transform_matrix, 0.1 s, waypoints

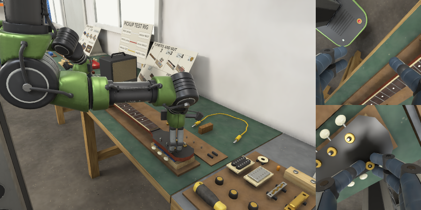R 390 -216 74, 0 0 -100, -45 -89 0, 8, tips 0 -13 146, 12 11 146, -12 12 147. L 222 187 150, 1 0 -100, 79 62 0, 65, tips 0 42 145, 12 -41 147, -12 -41 147. Base. Camera 13 -708 505, 49 77 -42, 85 -53 2
right matrix: 0.895 -0.446 -0.001 0.390 -0.446 -0.895 -0.003 -0.216 0.000 0.003 -1.000 0.074; gripper: 0.008; thumb: 0.000 -0.013 0.146; index: 0.012 0.011 0.146; middle: -0.012 0.012 0.147
left matrix: -0.619 0.786 0.006 0.222 0.786 0.619 -0.003 0.187 -0.006 0.003 -1.000 0.150; gripper: 0.065; thumb: 0.000 0.042 0.145; index: 0.012 -0.041 0.147; middle: -0.012 -0.041 0.147
base: 0.000 0.000 0.000

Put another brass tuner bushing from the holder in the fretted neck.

right matrix: 0.895 -0.447 -0.004 0.390 -0.447 -0.895 -0.005 -0.216 -0.001 0.006 -1.000 0.075; gripper: 0.016; thumb: 0.000 -0.017 0.146; index: 0.012 0.015 0.146; middle: -0.012 0.016 0.147
left matrix: -0.613 0.790 0.004 0.223 0.790 0.613 -0.002 0.187 -0.004 0.001 -1.000 0.150; gripper: 0.066
